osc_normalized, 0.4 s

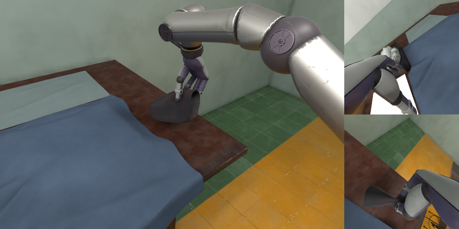R 648 -348 121, 2 45 -89, -4 -89 -45, 0, tips 17 29 135, 22 44 134, 6 45 134, -12 52 134. L 600 290 183, 0 0 -100, -100 0 0, 106, tips 17 12 136, 28 -115 137, 6 -116 138, -18 -116 134. Camera 202 141 502, 59 -58 -56, -69 -72 3

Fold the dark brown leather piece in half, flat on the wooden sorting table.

[0.088, 0.026, -0.015, -0.024, -0.133, -0.398, 1.00, 0.000, 0.000, 0.000, 0.000, 0.000, 0.000, 0.000, 0.000, 0.000, 0.000, 0.000, 0.000, 0.000, 0.000, 0.000, 0.000, 0.000, 0.000, -1.00, 0.000, 0.000, 0.000, 0.000, 0.000, 0.000, 0.000, 0.000, 0.000, 0.000, 0.000, 0.000]
